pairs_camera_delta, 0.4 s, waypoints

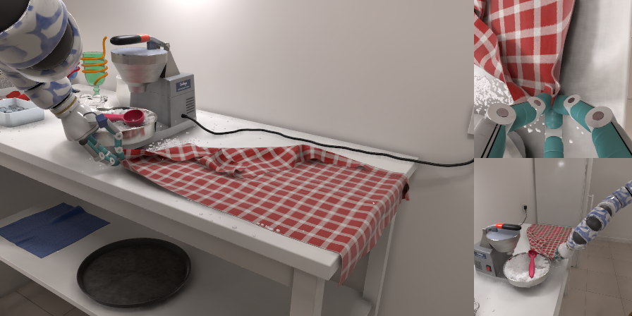R -281 0 1016, 50 68 55, -78 62 -6, 0, tips 0 -9 148, 4 5 148, -5 4 148. Camera 406, 3 -93 -36

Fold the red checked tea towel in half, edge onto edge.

position x=-1 y=+0 z=+1 grip=+10 thumb thumb_x=+0 thumb_y=-11 thumb_z=-2 index index_x=+12 index_y=+5 index_z=-2 middle middle_x=-11 middle_y=+5 middle_z=-3
